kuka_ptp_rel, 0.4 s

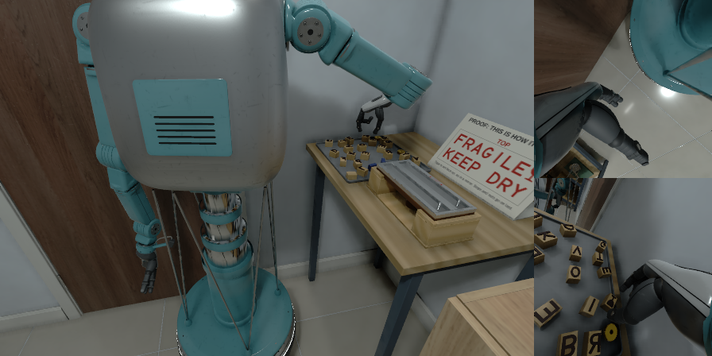R joints 17 59 -5 67 97 -83 -89, 399 -502 853, 0 0 -100, 38 92 0, 25, tips 16 19 125, 16 75 126, 6 43 74. L joints -8 6 -18 24 -2 -30 33, -74 279 456, -82 -3 -57, -54 -29 79, 96, tips 15 12 123, 21 -106 124, 4 -106 125. Torso joints 332. Base. Camera -648 -204 1268, 85 8 -52, 8 -100 -3

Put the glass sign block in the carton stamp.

R: PTP_REL {A1 0.12, A2 -1.61, A3 -1.03, A4 -1.90, A5 -1.35, A6 1.06, A7 -2.29}
R: GRIP(23.5)
